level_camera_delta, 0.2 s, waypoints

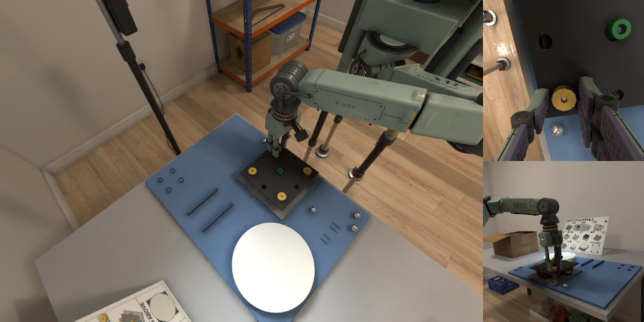R 91 580 408, 0 100 0, -82 0 -57, 31. Base. Camera 666, -4 85 52, 100 4 0

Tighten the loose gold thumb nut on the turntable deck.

R499500500500495500500
